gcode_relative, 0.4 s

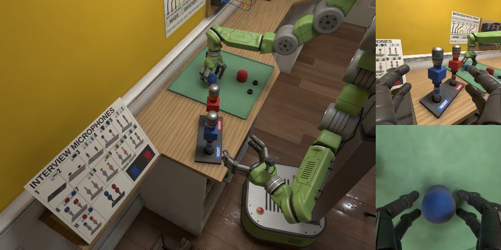R 524 -277 40, 0 0 -100, 67 74 0, 64, tips 18 -40 146, 18 40 146, -18 40 146, -18 -41 146. L 366 275 206, 70 -71 0, -71 -70 0, 100, tips 19 58 147, 18 -58 146, -18 -58 147, -18 58 147. Base. Camera 435 830 946, 12 -64 -76, -98 -20 0

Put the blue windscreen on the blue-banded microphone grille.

T1 G91 G1 X0.6 Y0.2 Z-4.5 A0.0 B0.0 C0.0 S64.8
T2 G91 G1 X0.0 Y0.0 Z0.0 A0.0 B0.0 C0.0 S100.1
